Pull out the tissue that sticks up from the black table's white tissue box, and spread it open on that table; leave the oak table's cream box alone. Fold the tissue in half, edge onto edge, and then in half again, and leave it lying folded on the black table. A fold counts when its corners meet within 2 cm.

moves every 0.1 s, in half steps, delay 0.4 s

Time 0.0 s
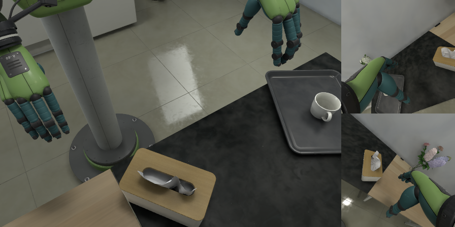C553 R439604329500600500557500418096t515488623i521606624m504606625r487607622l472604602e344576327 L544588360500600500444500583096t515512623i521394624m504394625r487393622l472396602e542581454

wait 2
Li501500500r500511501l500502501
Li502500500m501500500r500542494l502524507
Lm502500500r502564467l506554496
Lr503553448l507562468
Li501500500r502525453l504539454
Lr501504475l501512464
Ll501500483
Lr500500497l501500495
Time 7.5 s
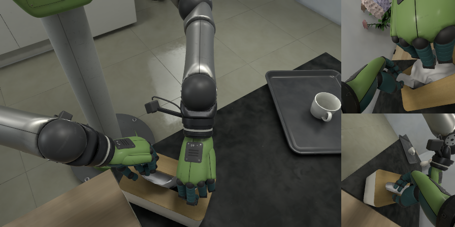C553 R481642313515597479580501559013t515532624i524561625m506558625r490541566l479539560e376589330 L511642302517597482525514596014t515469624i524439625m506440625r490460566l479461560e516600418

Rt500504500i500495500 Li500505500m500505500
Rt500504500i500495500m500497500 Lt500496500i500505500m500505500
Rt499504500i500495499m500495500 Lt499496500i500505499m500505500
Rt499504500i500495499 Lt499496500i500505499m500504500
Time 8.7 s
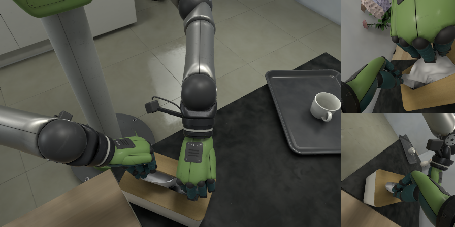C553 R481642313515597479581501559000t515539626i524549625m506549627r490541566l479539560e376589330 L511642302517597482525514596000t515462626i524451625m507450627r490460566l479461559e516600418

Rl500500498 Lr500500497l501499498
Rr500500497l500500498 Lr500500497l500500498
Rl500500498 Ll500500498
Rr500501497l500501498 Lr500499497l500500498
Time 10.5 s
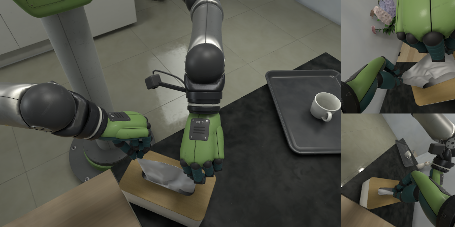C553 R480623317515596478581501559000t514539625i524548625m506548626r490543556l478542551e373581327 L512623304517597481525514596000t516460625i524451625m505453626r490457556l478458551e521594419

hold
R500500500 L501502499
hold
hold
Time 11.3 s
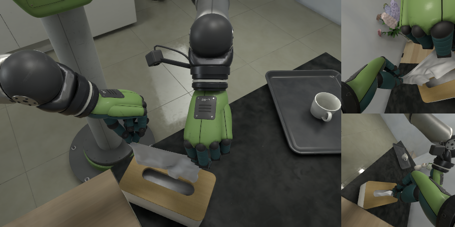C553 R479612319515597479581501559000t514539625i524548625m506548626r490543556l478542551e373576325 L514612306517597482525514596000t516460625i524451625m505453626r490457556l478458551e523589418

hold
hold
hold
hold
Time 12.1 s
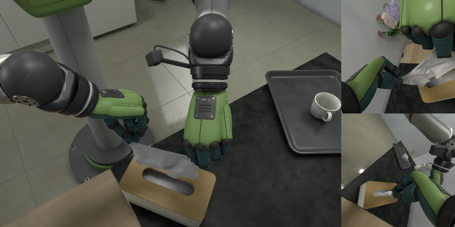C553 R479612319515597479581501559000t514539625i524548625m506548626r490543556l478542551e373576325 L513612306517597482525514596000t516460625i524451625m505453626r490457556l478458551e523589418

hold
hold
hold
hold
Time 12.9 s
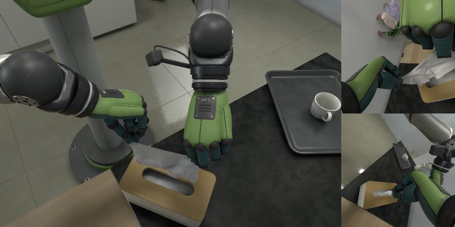C553 R479612319515597479581501559000t514539625i524548625m506548626r490543556l478542551e373576325 L513612306517597482525514596000t516460625i524451625m505453626r490457556l478458551e523589418

R513502518501502499500 L513502515500504500500
R528504540503504497500 L526506533501508499500
R545506563501506496500 L541508550503512497500
R552506575503508494500e535504506 L548510563504516496500
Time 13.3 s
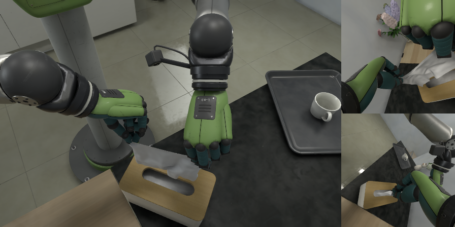C553 R479612319515597479581501559000t514539625i524548625m506548626r490543556l478542551e373576325 L513612306517597482525514596000t516460625i524451625m505453626r490457556l478458551e523589418

R558506581504510493500e541504509 L554512571504518496500
R561506584504510493500e548508513 L555510575504518496500
R562508585504508493500e554510516 L552512578504518496500
R562508585504508493500 L552518575504518496500
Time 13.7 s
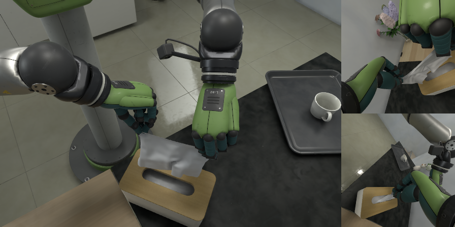C553 R485613327516596479582498557000t514539625i524548625m506548626r490543556l478542551e377578326 L519613312517597482530513595000t516460625i524451625m505453625r490457556l478458551e527590424

R564508584503510494500 L555530564504518496500
R564508581503510494500 L556544551504518496500
R565516574503510491500 L556552540504516496500
R565526568503512491500 L557554536504514496500
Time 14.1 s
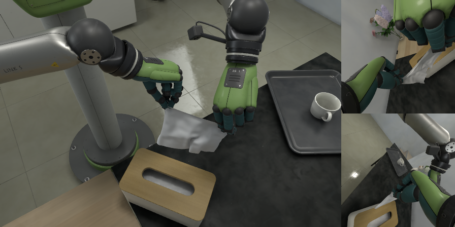C553 R499614345520596481586492551000t514539625i524548625m506548626r490543556l478542551e387579329 L530615328518597482543509590000t516460625i524451625m505453625r490457556l478458551e535591439

R565542557504512490500 L557558536504516496500
R562556545504512490500 L556558534503516494500
R560562538505514491500e545528543 L540558525501512496500e499506507
R560564538504514490500e547504537 L523556514503508497500
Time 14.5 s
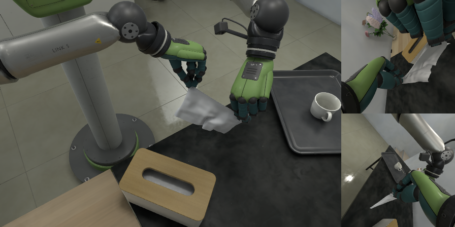C553 R513617363523596482589487544000t514539625i524548625m506548626r490543556l478542551e401582335 L543624340519596482555505584000t516460625i524451625m505453625r490457556l478458551e537592449

R550564532503512491500e539504535 L503556500
R536564521503510491500e525526535 L483554489
R510564504 L471548484
R486562489 L467542479
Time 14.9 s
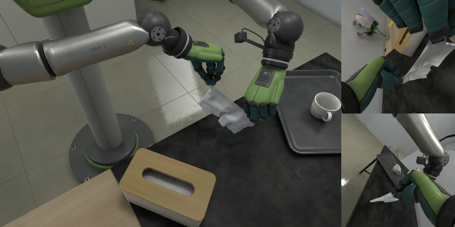C553 R527628374527595483592480535000t514539625i524548625m506548626r490543556l478542551e412589345 L554637347520596482564501577000t516460625i524451625m505453625r490457556l478458551e537594452

R470556479 L464536477
R464548477 L461532477
R461542474 L463532478
R458540471e456530488 L463534478
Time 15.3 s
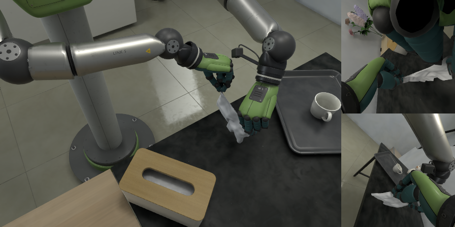C553 R535641379531593483592474528000t514539625i524548625m506548626r490543556l478542551e418593352 L551648346521596482565500576000t516460625i524451625m505453625r490457556l478458551e535598450

R461538474 L467536479
R461540477 L470538482
R466540478 L474536484
R467540479 L476534485
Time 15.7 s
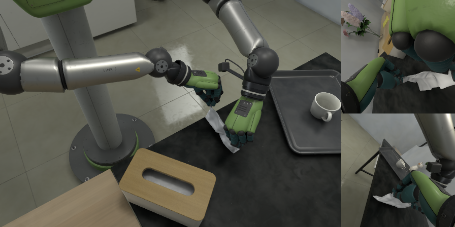C553 R528652375531593483592474528000t514539625i524548625m506548626r490543556l478542551e411600350 L543656341521596483565500576000t516460625i524451625m505453625r490457556l478458551e531602446

R473538482 L480530486
R477534486 L484528490
R481530488 L486526492
R483530489 L486526492
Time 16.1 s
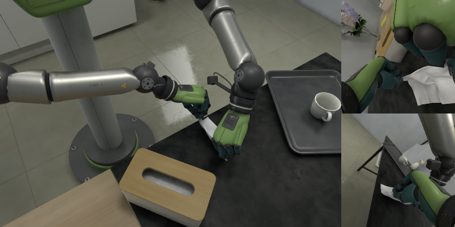C553 R520661369532593483592474528000t514539625i524548625m506548626r490543556l478542551e402605348 L537664336521596483565500576000t516460625i524451625m505453625r490457556l478458551e527606442

R483530489 L487526493
R484526490 L487524493
R491514495 L494514494
hold
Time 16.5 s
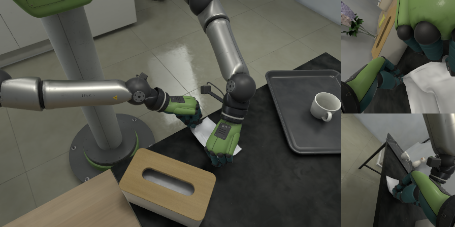C553 R514668366532593483592474528000t514539625i524548625m506548626r490543556l478542551e397608348 L533670334521596482565500576000t516460625i524451625m505453625r490457556l478458551e524608440

R500502500
hold
hold
hold
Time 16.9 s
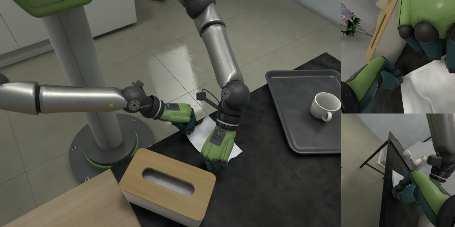C553 R511673364532593483592474528000t514539625i523548625m506548626r490543556l478542551e395610348 L530675332521596482565500576000t516460625i524451625m505453625r490457556l478458551e522610437

Rt502515495i499495498m500494496 Lt500487495i498506498m501505497
Rt502508497i500503501m500501498r500500503l500499501 Lt500495498i499499500m501498499r500501502l500500502
Rt501497499i500507500m500510499r500499504l501498506 Lt499505499i500491500m501488500r500502506l501503504
Rt500492499i500515501m499514499r500498508l501498505 Lt499510500i499491500m500485500r500502509l501502506
Rt500489500i500512499m500514500r500499504 Lt500510499i501486500m500485500r500502507l500501504
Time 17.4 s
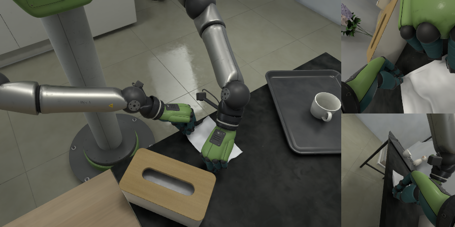C553 R511674364531593483592474528000t514539625i524548625m506548626r490543556l478542551e395610348 L530675332521596482565500576000t516460625i524451625m505453625r490457556l478458551e522610437

Rt500492500i500512500m500508500l500500502 L500502500t500507500i501485499m500492500r500501505l500500502
Rt500497500i500505500m500502500r500500502l500500502 Li500486500m500498500r500500502l500500502
Ri500502500 Li500489500r500500501
Rl500500502
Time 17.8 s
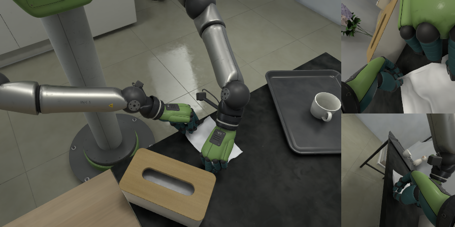C553 R511674364531593483592474528007t515535624i524557625m506559625r490541562l479540556e395610348 L530675333521596482565500576007t515466624i523446625m506441625r490459563l479461556e522610437

Ri500499500r500500502 Li500497501l501500501
Li500500501l501500501
Lt500499500i500501501
Rl501499501 Li500502501
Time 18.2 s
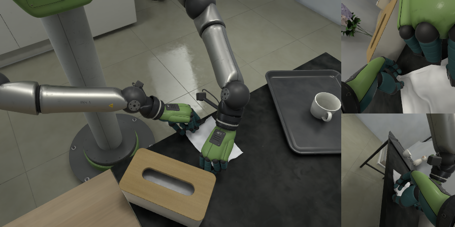C553 R511674364531593483592474528019t515530624i524564625m506563625r490541564l478540558e395610348 L530675333521596482565500576021t515470624i523432624m506437625r490460566l478460558e522610438

Rt500504500i500496500m500496500 Lt500496500m500504500
R500502500t500505500 L501500501i500504500m500505500
R500504500i500496500m500495500 Lt500496500i500505500
Rt500504500i500495500m500495500 Lt500496500i500506500m500505500
Rt500504500m500495500 Li500505500m500505500
Rt500504500i500495500m500495500 Lt500497500i500506500m500505500
Rt500504500i500495500m500495500 Lt500496500i500506500m500505500
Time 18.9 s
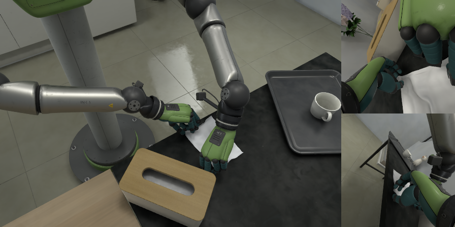C553 R511674364531593483592474528013t515533624i524560625m506561625r490541566l479539560e395610348 L530675333521596482565500576016t515467624i523433626m506440625r490460566l479460559e522610438

Rt500504500i500495500m500495500 Li500506500m500504500
Rt500504500i500495500m500495500 Lt500496500i500506499
Rt500505500i500495499m500495500 Lt500496500i500507499m500502500
Rt500506500i500495499 Lt500496500i500506500m500505500
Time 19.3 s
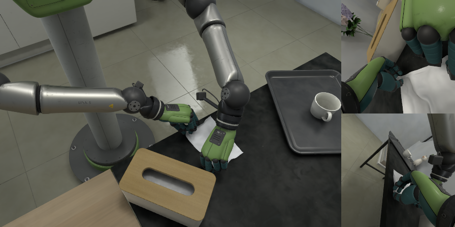C553 R511674364531593483592474528003t515537624i524556625m506555625r490541566l479539560e395610348 L530675333521596482565500576006t515464624i523439626m506446625r490460566l479460559e522610438

Rt500507499 Lt500495500
R501498499t500506498i499499500 L500496500499502501500t500494500i500505499
R501484499496502504500t500510497i498497499m499493497r500500499l500500499 L501480501496502504500t500494499i500502499m500503498
R503468500492502509500t501514495i497494498m499491495r500500497l501500497 L503460503493502510500t500491497i499505498m499506497r500500499
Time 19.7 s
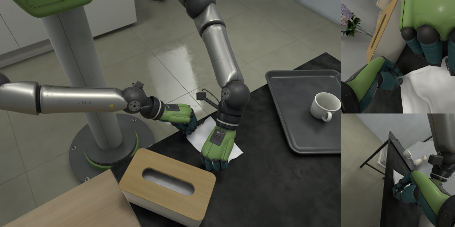C553 R511674364531593483592474528000t515539625i524550626m506551626r490541566l479539560e395610348 L530675333521596482565500576000t515460624i523446625m506449626r490460566l479460559e522610438

R504458501487500510500t501516494i498493497m499490495 L503450503490504513500t501485495i498508497m499508495r500500497l500500498
R504454501486500512500r500500497e521466484 L506448503489504514500t501483494i497509496m499510495
R506456506488500513500r500500497l501500497 L510448507489504517500i497509497r500500497l501500497
R509458505488500513500i498495498 L514450508488506519500r500500497
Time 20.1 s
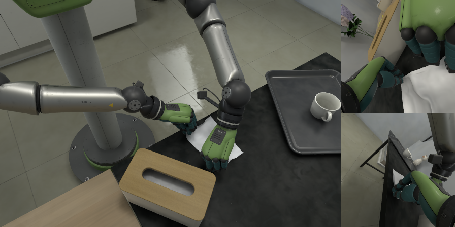C553 R511673364530594482593476528000t515540626i524549625m507551627r490541566l479539560e395609348 L530673333519596481565502576000t515460626i524450626m507450627r490460566l479460559e522610439

R507460504489500512500r500500497 L514454508488506519500l501499498
R504466504489500509500r500501497l500500498 L511462505490504516500r500500497l500500498e510492510
R503480503l500500498 L507476504495502509500l500500498
Rr500501497l500501498 Lr500499497l500500498
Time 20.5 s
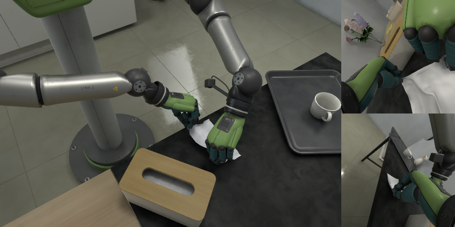C553 R512663364522594473595486529000t516541625i524548625m507550627r490540562l479539556e399603345 L531662333508596473567515573000t515459626i524451625m507450627r490460563l479460557e525608442

Lr500499497l500499498
R500500500501500501500t501514495r500501498l500501499 Ll500499498
Rl500501499 Lr500499498
Ll500499499
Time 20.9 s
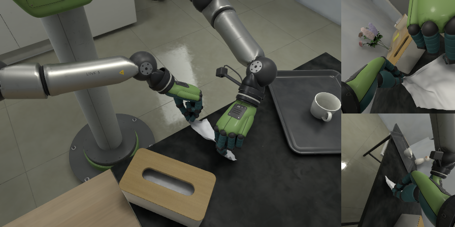C553 R513656365516592466595494530000t516542625i524548625m508551627r490541559l479539553e404598344 L533653335497594466567527569000t515459626i525451625m508451627r490460560l479460554e527607444

Rr499501499l500501499 Lr500499499l500499499
Lr500499499
Rl500501500 Lr500498499
Rl500501500
